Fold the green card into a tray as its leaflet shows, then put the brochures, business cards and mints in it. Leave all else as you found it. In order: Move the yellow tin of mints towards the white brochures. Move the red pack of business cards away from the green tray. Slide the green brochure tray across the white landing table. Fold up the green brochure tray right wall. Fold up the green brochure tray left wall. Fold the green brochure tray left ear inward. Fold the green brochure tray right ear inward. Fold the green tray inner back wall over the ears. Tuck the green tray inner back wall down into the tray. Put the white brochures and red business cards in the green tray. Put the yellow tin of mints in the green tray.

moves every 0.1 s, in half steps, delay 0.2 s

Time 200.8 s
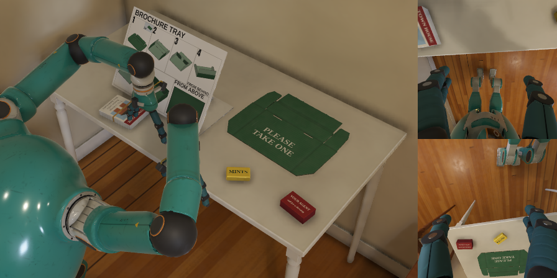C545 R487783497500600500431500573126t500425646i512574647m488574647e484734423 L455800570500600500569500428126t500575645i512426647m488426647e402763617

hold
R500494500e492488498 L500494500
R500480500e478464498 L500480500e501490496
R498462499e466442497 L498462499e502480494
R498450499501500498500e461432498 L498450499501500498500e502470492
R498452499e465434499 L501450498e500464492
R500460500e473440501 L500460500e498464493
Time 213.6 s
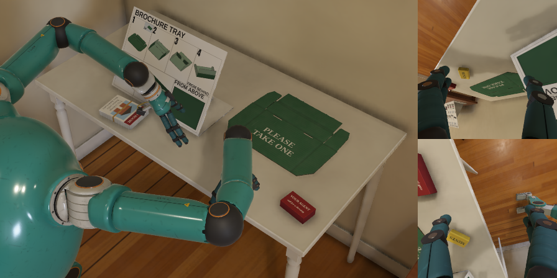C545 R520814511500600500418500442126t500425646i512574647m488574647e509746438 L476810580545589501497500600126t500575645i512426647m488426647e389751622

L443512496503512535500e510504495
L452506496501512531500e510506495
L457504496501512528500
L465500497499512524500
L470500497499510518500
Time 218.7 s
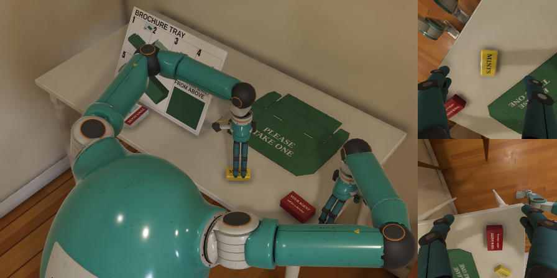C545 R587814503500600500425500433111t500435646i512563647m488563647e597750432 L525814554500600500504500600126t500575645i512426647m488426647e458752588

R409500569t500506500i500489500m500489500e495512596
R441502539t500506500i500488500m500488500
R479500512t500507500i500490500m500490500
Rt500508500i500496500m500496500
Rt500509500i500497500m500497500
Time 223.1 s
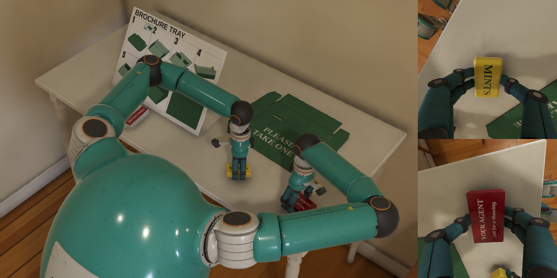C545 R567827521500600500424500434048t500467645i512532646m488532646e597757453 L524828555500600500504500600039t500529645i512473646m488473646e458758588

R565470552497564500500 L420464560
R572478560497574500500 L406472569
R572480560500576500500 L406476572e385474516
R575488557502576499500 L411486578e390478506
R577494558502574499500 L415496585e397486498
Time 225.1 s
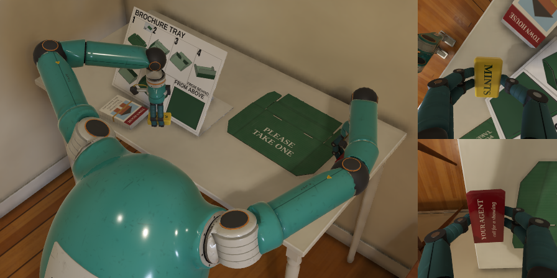C545 R608823553500600500424500564048t500467645i512532646m488532646e585761482 L461823600500600500504500600039t500529645i512473646m488473646e391747585

R500536500 L500538500
L500514500
R500502500
hold
hold
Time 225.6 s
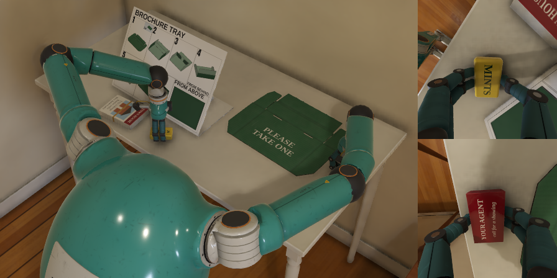C545 R608835553500600500424500564048t500467645i512532646m488532646e585766483 L461835600500600500503500600039t500529645i512473646m488473646e393750586

Rt500515497i500487498m500487498 L500498500t500486496i500512497m500512497
R500496500t500499500i500499500m500499500 L500494500t500499500i500501500m500501500
R498480501t500499500i500501500m500501500 L500476500t500501500i500499500m500499500
R498458501t500498500i500503500m500503500 L499456498t500502500i500497500m500497500
R501430502t500498500i500504500m500504500 L499434498t500502500i500497500m500497500
R499418498t500497500 L503422497
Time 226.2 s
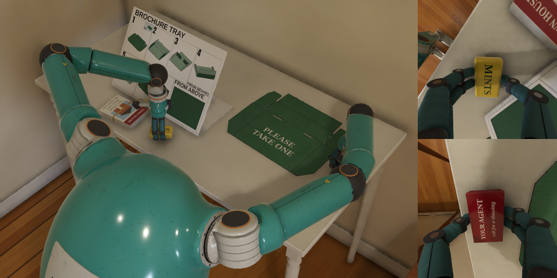C545 R608830553500600500423500564052t500464645i512534647m488534647e585764482 L461830600500600500504500600043t500531645i512471646m488471646e392748586

R476438478e520462462 L531438484500492500500i500498500m500498500
R450470453e535472433 L559464468500484500500t500501500m500498500
R439484437i500501500m500501500e538480421 L579476457498478501500t500501500
R428486424e534484416 L590480448498474501500i500499500
R420486418e527480417 L595486438500472500500t500501500e593508529
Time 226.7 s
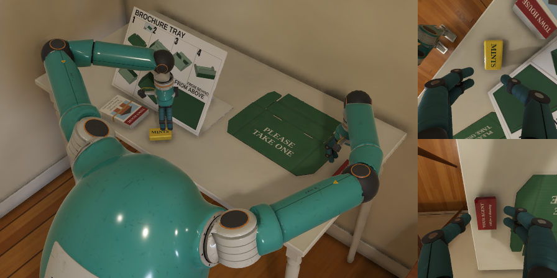C545 R600817545501600500423501564058t500462645i512537647m488537647e592756470 L472816594500600500493500600048t500533645i512468646m488468646e398747588

R413492416 L595492430500472500500e599506524
R411496416500500503500 L596496437500470500500
R412502415 L597502466500470500500
R428498430 L604500499500472497500
R461500463 L607502525499472498500
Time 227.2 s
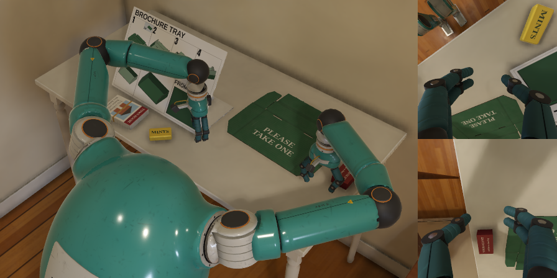C545 R577814522501600501423500564058t500462645i512537647m488537647e597751450 L498814579499600500467500594049t500534645i512468646m488468646e426750594

L610500541500472500500e602506487
R500502500498498501500 L610500546500472500500
L609500549502470499500
R500500500 L607502549502470499500
L600500547502474499500
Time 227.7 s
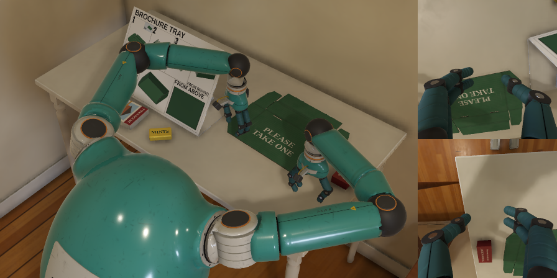C545 R572814517500600500423500564058t500462645i512537647m488537647e597751447 L528814589499600499443500582049t500534645i512468646m488468646e454753590

L580500539502480499500
L564500535503484497500
L557500533503484497500
L541500523502488499500
L519500510
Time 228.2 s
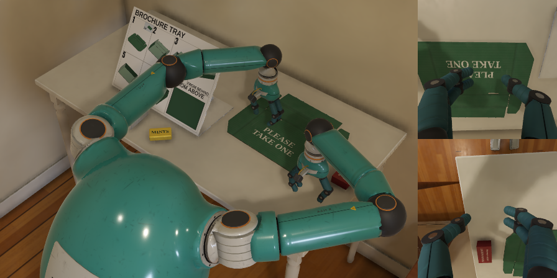C545 R572814517500600500423500564058t500462645i512537647m488537647e597751447 L549814599499600499428500569049t500534645i512468646m488468646e478756576

hold
hold
hold
hold
L497540505t500506500i500494500m500494500
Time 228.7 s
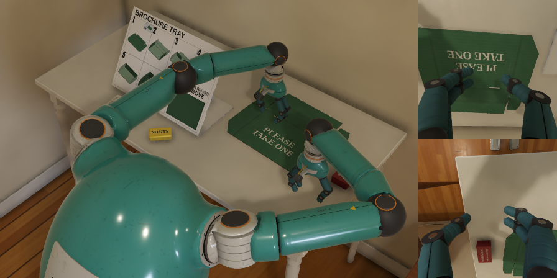C545 R572814517500600500423500564058t500462645i512537647m488537647e597751447 L551814600500600500426500567049t500534645i512468646m488468646e482756573

L494578508502500499500t500514500i500486500m500486500
L494592505t500521500i500479500m500479500
L498580504t500526500i500475500m500474500e503536495
L500560500t500527500i500473500m500473500
L500538500t500519501i500480500m500480500
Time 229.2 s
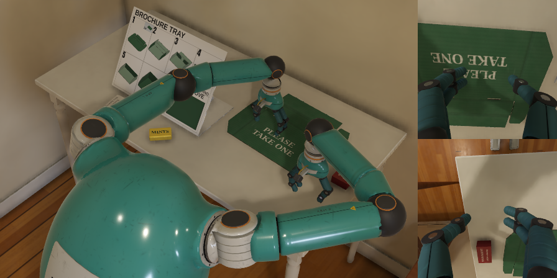C545 R572814517500600500423500564058t500462645i512537647m488537647e597751447 L550832601500600500426500567090t500554646i512447647m488447647e481765574

L500518500i500487499m500488499
L500512500t500505500i500494500m500494500
L498512501t500505498m500497500
Li500498500m500498500
L495512497t500503498
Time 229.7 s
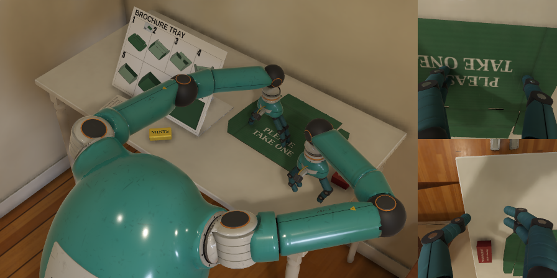C545 R572814517500600500423500564058t500462645i512537647m488537647e597751447 L551835601500600501426500568126t500574646i512425647m488425647e482767572

L485512476
L473512455i500501500m500501500
L464512439t500499500m500502500
L459510427500498503500t500498501i500503501m500503501
L456510420t500497501i500503501m500503501e456490529
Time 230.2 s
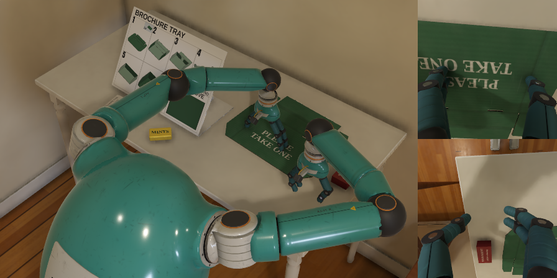C545 R572814517500600500423500564058t500462645i512537647m488537647e597751447 L546836594502600501426501567126t500578644i512423646m488423646e473766580

L453508419498498504500t500496502i500504501m500504501e463488524
L453508422
L453508422498498504500t500495503i500504502
L453508422m500504502
L451508421500498503500t500494503i500504502
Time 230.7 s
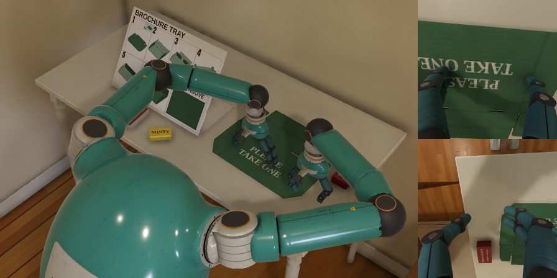C545 R572814517500600500423500564058t500462645i512537647m488537647e597751447 L535836573501600501424500565126t500578644i512425646m488425646e462764586

L451508421m500504502e487496506
L450508422t500494503e493496504
L457508434497498503500t500494502i500505502
L476508463t500494502
L491510486t500493502m500504502
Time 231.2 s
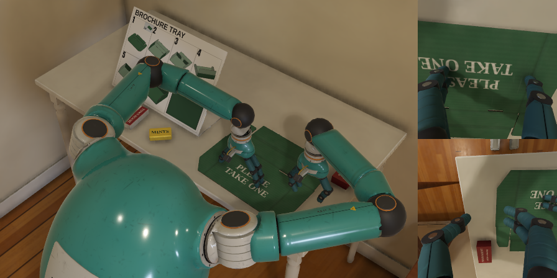C545 R572814517500600500423500564058t500462645i512537647m488537647e597751447 L524836554501600501423501564126t500577645i512425646m488426646e459763588

hold
hold
B497501500
B486503500
Lm500504501 B472506500
Lm500504501 B461508500
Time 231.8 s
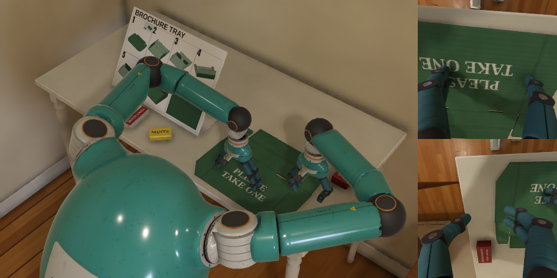C545 R572814517500600500423500564058t500462645i512537647m488537647e596751446 L523836552501600500423501564126t500576645i512426647m488426647e457763587

Lt500494503 B459508500
B467506500
Lt500495502 B483503500
hold
Lt500496501
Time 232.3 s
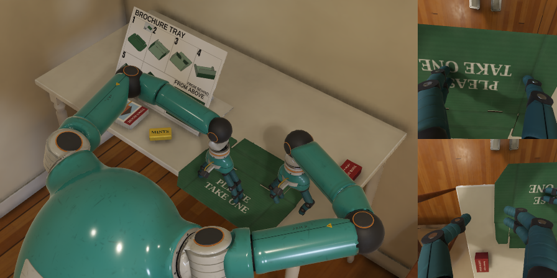C545 R556814504501600500423500564058t500462645i512537647m488537647e582751435 L507835540501600500423500564126t500574646i512427647m488427647e443763575

L500510503m500502500
Lt500496502m500501501
Li500502501
Lm500501501
Lt500497501
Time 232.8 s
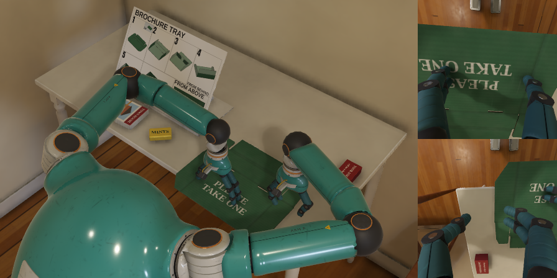C545 R557814505500600500423500564058t500462645i512537647m488537647e582751435 L508835540500600500423500564126t500574646i512427647m488427647e444763576

Lm500500499
Li500502500
R500502500t500497500i500503500m500503500 L500500500
R489506491508500509500t500493500i500507500m500507500 L496504495t500497501i500501500
R475514479518500521500 L491508489m500499500
R467518473525500529500 L490508488t500499500
R465520474526502531500
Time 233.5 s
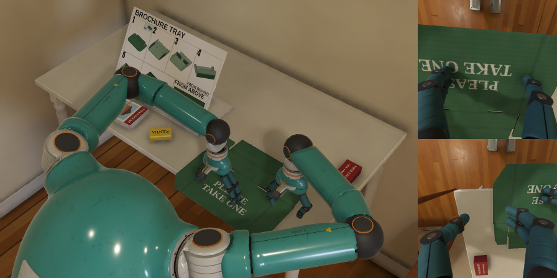C545 R554816503493600506423491563069t500456645i512542647m488542647e583752429 L507835539500600500423500564126t500574646i512427647m488427646e444763576

R467520476525502529500 Li500500501
R467518476525500529500 Lt500499500i500499500
R465520474524500532500
R465520474523500530500 Lt500500501m500500501
R477514482517500520500 Lt500500501
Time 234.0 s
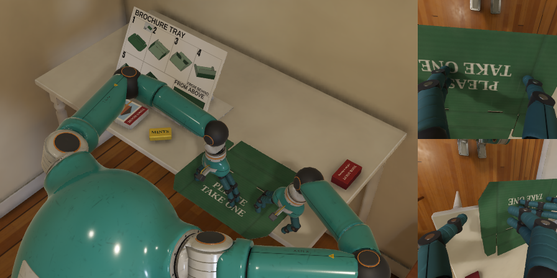C545 R544821497466590528431456558072t500455645i512544647m488544647e581754409 L506836538500600500423500564126t500574645i512427647m488426646e443763576

hold
hold
Lt500500499
hold
R500510500504500505500 Li500499500
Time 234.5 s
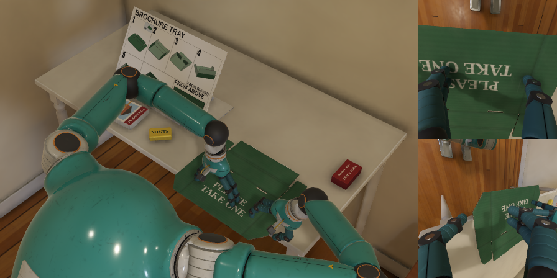C545 R541822495459584535436446554072t500455645i512544647m488544647e580753404 L507835538500600500423500564126t500574646i512427647m488426647e443763576

R499532498512500514500 L497510500t500501500
R499550496517502520500 L499512498
R500554497518502521500 Lt500500501m500500499
R492544509514500517500e503532503 Lt500499501i500499499
R466524531e510526531 Lt500498501
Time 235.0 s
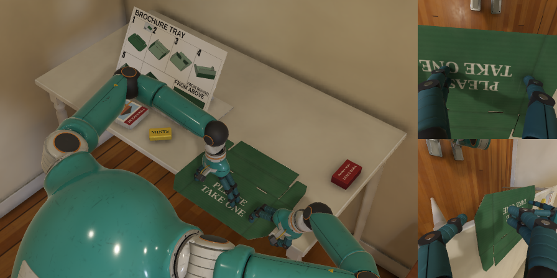C545 R540831494449574544444433548072t500455645i512544647m488544647e579758401 L507836538501600500423501564126t500575645i512426647m488426647e443763576

R452498543
R466476528
R485464513
R491460508
R488462510t500504500 Lm500500501
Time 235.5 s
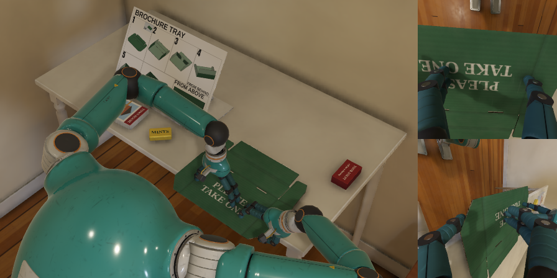C545 R532830501446571545446430546076t500451645i512544647m488544647e581761407 L507836538500600500423500564126t500575646i512426646m488426646e444763576

R483466514t500507500
R479472518
R474476522t500509500 L497512500m500501500
R474482525t500510500
R472490526t500511500
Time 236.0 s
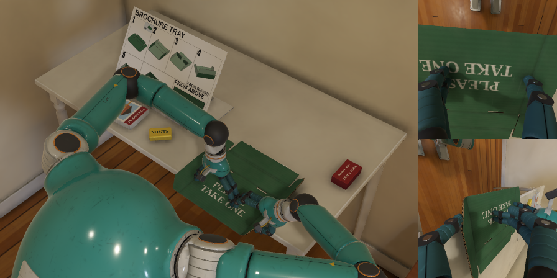C545 R528822504446571545446430546077t500449645i512544647m488544647e582759410 L507836538501600500423500564126t500576645i512426646m488426647e443763576

R475496523t500512501 Li500499501
R478498521501500502500
R484498516497500497500t500510500 Li500500501
R495494507488500486500t500509500
R506490495481500477500e501472533
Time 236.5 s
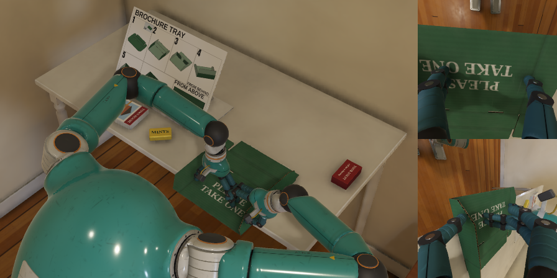C545 R523821509447572545445431547071t500455646i512544647m488544647e583761416 L507836538501600500423501564126t500576645i512425647m488426646e443763576

R517490483477500472500e500466528 Li500501500
R520488486475500471500t500503500e500470537
R508478504474500472500t500501500 Li500501499
R500474518479500476500t500498500 Lt500497501m500500501
R499484514488500486500t500496500
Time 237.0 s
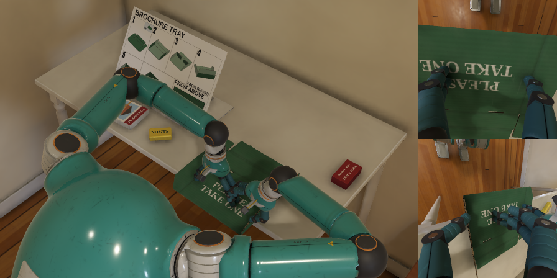C545 R526817507467590528431457559066t500461646i512544647m488544647e583754427 L507836538500600500423500564126t500576645i512425647m488426646e443763576

Rt500495500
R502500499t500495500 Li500502501
Lm500501500
R501500504499500498500 L497504500497500500500t500492501i500509501m500507500
R502500514496500495500 L496486501492502494500t500487501i500514501m500513500
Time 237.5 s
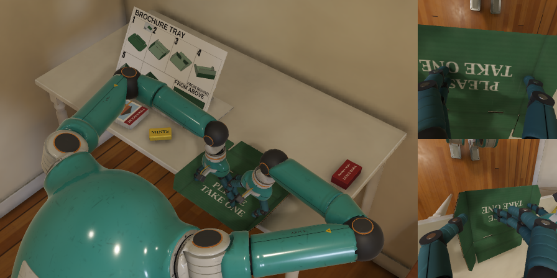C545 R526815508473593523429464561071t500455646i512544647m488544647e582752433 L506836538501600500423501564126t500575645i512425646m488426647e443763576

R502502530492500491500 L484470509488502486500i500513500
R501514551487500485500 L457458526482500479500t500490500i500511500m500510500
R496532564483500480500 L434460537479500476500t500494499i500511499m500510499
R493558560479500476500 L430476535482500479500t500495499i500512500m500510499
R496572548478500474500 L437490524484500484500t500494500i500512500m500511500e387486506
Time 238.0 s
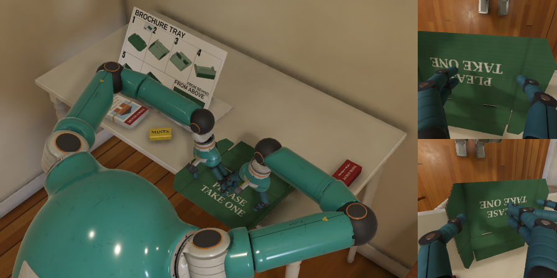C545 R526819518483597514426477563072t500455646i512544647m488544647e580754449 L498828542515598488425519564100t500560646i512444647m488442647e423761582

R498570528481500477500 L441494521487500488500t500493500i500506500m500505500
R498558513487500482500 L437498522486500483500t500492500i500504500m500505500
R495542504 L421514525482500479500t500491500i500502500m500505500
R496522501 L421522525478500477500t500499500i500504500m500504500
L450522516482500479500t500488500i500513500m500513500
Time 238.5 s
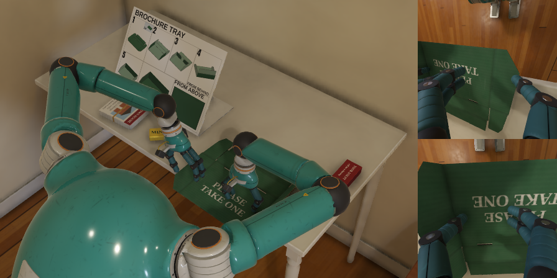C545 R526835525500600500424500565072t500455646i512543646m488544646e571760468 L480827548531592474430540559079t500550646i512455646m488453646e391758580

L482522507486500483500t500498500i500501500m500501500
Ri500502500m500502500 L497524505486502486500t500498500i500499500m500501500
Ri500503501 L495522507486500486500i500494500m500496500
Rm500503501 L495514504487500485500
L500506503488500486500m500498500
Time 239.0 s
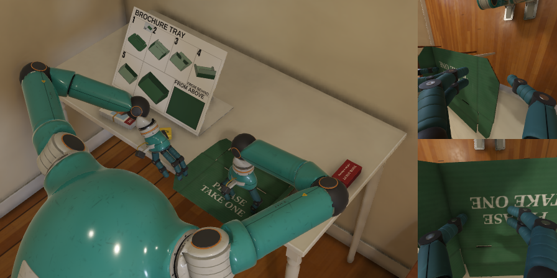C545 R525835525500600501424500565071t500455646i512543646m488543646e571760468 L474833551545580461439560552070t500545646i512458647m488458647e378759575

L501504502488500486500
Rt500500499i500503500 L500504503490500488500
Ri500504500m500503500 L500502503494500492500
hold
hold
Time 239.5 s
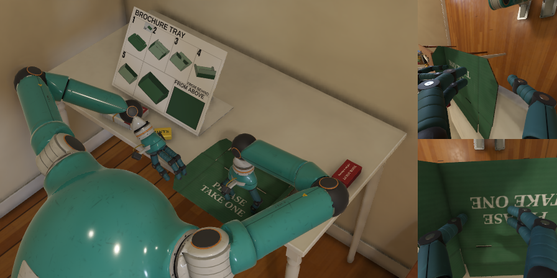C545 R525835525500600501424499565071t500455645i512543646m488544647e571761468 L474834551554571454446571546072t500545646i512456647m488456647e375761574

R500512500t500500501 L525500477
Ri500504501 L548498457500502500500e540514519
R500514500m500503501e495500510 L540484466
Rm500504501 L520468486
Ri500505501 L510460494
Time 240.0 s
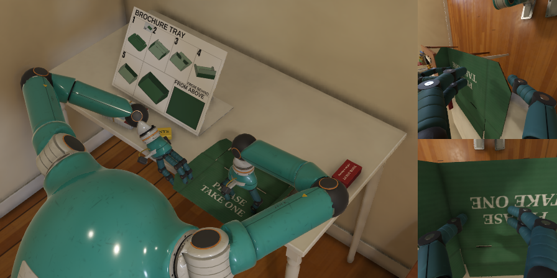C545 R525835525500600501424499565072t500455645i512543646m488544646e571760468 L480832545553571453447571546074t500547646i512456647m488456647e380763576

L512460492t500496500
L515462490t500493500
Ri500506501 L520468486t500492500
L523476483t500491500
L526482481t500489499
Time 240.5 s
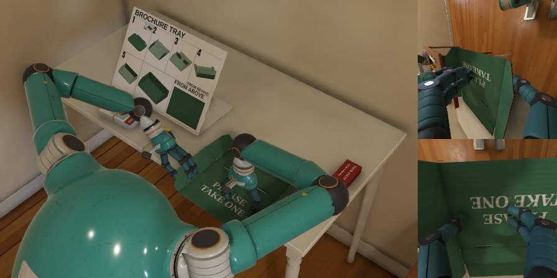C545 R525835525499600501424499565072t500455646i512543647m488543647e571760468 L483823542553571454446571546078t500551646i512456647m488456647e381760577

Ri500507501m500505501 L527488480t500488499
R499514498m500505500 L527492480t500487499
Ri500507500 L521496482t500487500
Rm500506500 L517502486501500502500
Rm500504500 L508502494509500511500t500490500e525488508
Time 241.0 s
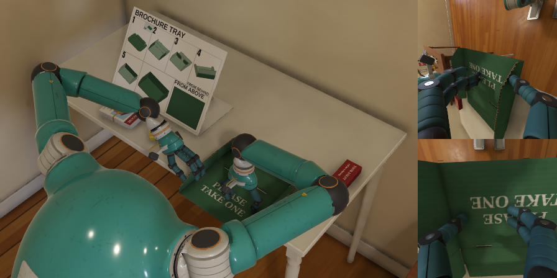C545 R525835525499600501424499565072t500455646i512543647m488545647e571760468 L489821538553571454446570546072t500546645i512456647m488456647e387761579

Rt500500499i500508500m500503500 L498502501518502521500e532474510
L486508512523500528500t500495500
L478518521523500528500t500498500
Ri500506501m500502500 L480528530523500528500t500501500
Rm500501501 L493530538521498524500t500502500
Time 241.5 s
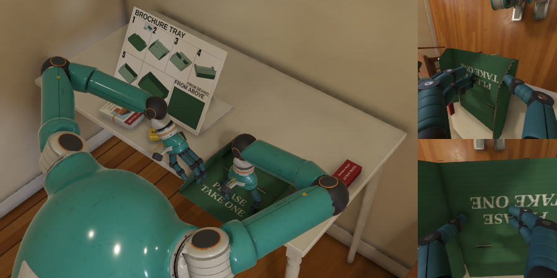C545 R526835525499600501424499565074t500455645i512545646m488546646e571760468 L487823539539586466435551556065t500538645i512456647m488456647e395756580

Rt500499501 L521520556514492517500t500503500
Rm500501501 L546506573506486508500t500504501
Rm500500501 L557498580503482503500t500505500
L557496577501482502500t500504500e539500503
L556496576501480502500
